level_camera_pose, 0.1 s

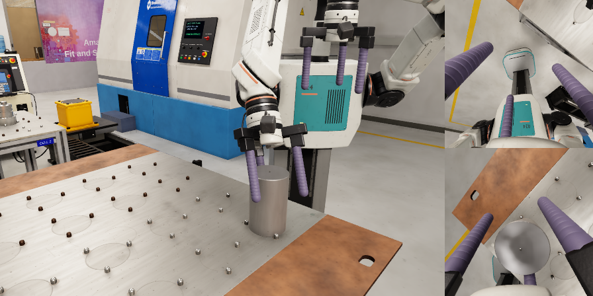R 99 289 573, 12 86 -49, -73 -25 -63, 90. L 254 111 770, 0 100 0, -100 0 -3, 116. Camera 378, 0 32 95, 100 0 0
R525572393512586451427475437090 L563528443500600500400500497116

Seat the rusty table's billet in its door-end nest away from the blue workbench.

R525573394512587452427475437080
